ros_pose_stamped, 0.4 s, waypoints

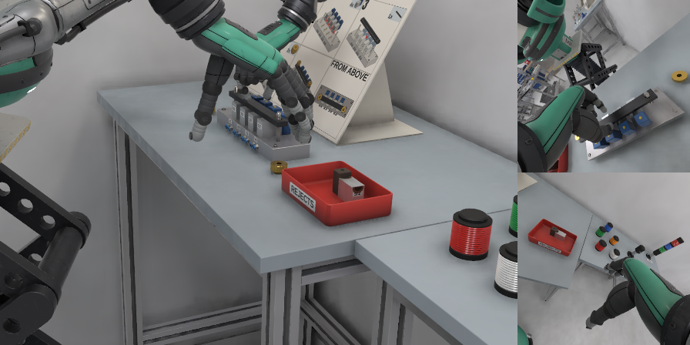R 410 -170 187, 0 0 -100, 99 17 0, 96, tips 15 -12 123, 21 106 124, 4 106 125, -13 107 122, -28 104 102. L 424 339 88, -1 -4 -100, 91 42 -3, 13, tips 16 -27 124, 15 -66 125, 7 -43 72, -10 -41 63, -21 -39 58. Camera 410 -1021 466, 1 93 -36, 100 -1 2
right_pose: {position: {x: 0.4099, y: -0.1704, z: 0.1867}, orientation: {x: -0.644, y: -0.765, z: -0.001, w: 0.000}}
right_gripper: {position: 0.0960}
right_thumb: {thumb_x: 0.0149, thumb_y: -0.0120, thumb_z: 0.1231}
right_index: {index_x: 0.0211, index_y: 0.1056, index_z: 0.1242}
right_middle: {middle_x: 0.0040, middle_y: 0.1063, middle_z: 0.1253}
right_ring: {ring_x: -0.0125, ring_y: 0.1067, ring_z: 0.1216}
right_little: {little_x: -0.0282, little_y: 0.1044, little_z: 0.1022}
left_pose: {position: {x: 0.4242, y: 0.3392, z: 0.0877}, orientation: {x: 0.537, y: 0.843, z: -0.020, w: 0.006}}
left_gripper: {position: 0.0127}
left_thumb: {thumb_x: 0.0156, thumb_y: -0.0272, thumb_z: 0.1241}
left_index: {index_x: 0.0153, index_y: -0.0664, index_z: 0.1254}
left_middle: {middle_x: 0.0067, middle_y: -0.0433, middle_z: 0.0716}
left_ring: {ring_x: -0.0103, ring_y: -0.0414, ring_z: 0.0632}
left_little: {little_x: -0.0215, little_y: -0.0392, little_z: 0.0581}

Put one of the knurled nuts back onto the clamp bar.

left_pose: {position: {x: 0.4245, y: 0.3393, z: 0.0939}, orientation: {x: 0.537, y: 0.843, z: -0.021, w: 0.005}}
left_gripper: {position: 0.0139}
left_thumb: {thumb_x: 0.0150, thumb_y: -0.0250, thumb_z: 0.1246}
left_index: {index_x: 0.0152, index_y: -0.0695, index_z: 0.1259}
left_middle: {middle_x: 0.0058, middle_y: -0.0432, middle_z: 0.0759}
left_ring: {ring_x: -0.0103, ring_y: -0.0404, ring_z: 0.0656}
left_little: {little_x: -0.0215, little_y: -0.0392, little_z: 0.0593}
